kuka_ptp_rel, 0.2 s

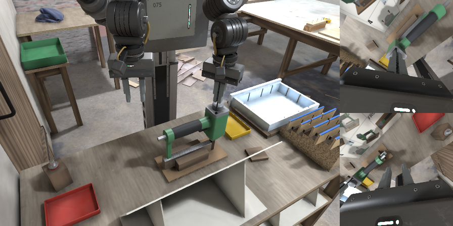R joints 128 24 -125 93 -71 34 -12, 557 -247 328, 0 0 -100, -25 -97 0, 28. L joints 118 -4 -118 76 -67 34 121, 563 12 274, 0 0 -100, -76 -65 0, 3. Torso joints 755. Base. Camera 1093 -322 687, -75 25 -61, 31 95 1

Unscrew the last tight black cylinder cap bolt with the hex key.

R: PTP_REL {A1 0.01, A2 0.05, A3 0.01, A4 0.08, A5 0.01, A6 -0.04, A7 0.04}
L: PTP_REL {A1 1.55, A2 -0.74, A3 -3.21, A4 0.97, A5 4.07, A6 1.88, A7 -23.37}
L: GRIP(0.0)
